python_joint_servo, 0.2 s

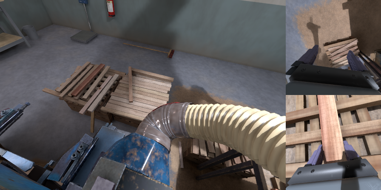R joints 35 -4 107 85 -42 -92 99, 352 -540 951, 57 20 -80, 32 -95 -1, 64. L joints 23 5 1 77 38 -101 134, 549 330 1031, 3 -4 -100, -11 -99 3, 94. Torso joints 661. Base. Camera -366 -959 1531, -37 53 -77, 79 61 5
right.servo_j([0.607, -0.077, 1.874, 1.479, -0.725, -1.610, 1.728])
right.gripper.move(0.064)
left.servo_j([0.400, 0.088, 0.013, 1.348, 0.658, -1.760, 2.334])
left.gripper.move(0.094)
torso.move(0.661)
base.move(0.000, 0.000, 0.000)

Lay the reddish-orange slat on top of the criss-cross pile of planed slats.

right.servo_j([0.597, -0.071, 1.875, 1.460, -0.721, -1.596, 1.721])
right.gripper.move(0.054)
left.servo_j([0.400, 0.087, 0.014, 1.347, 0.658, -1.759, 2.334])
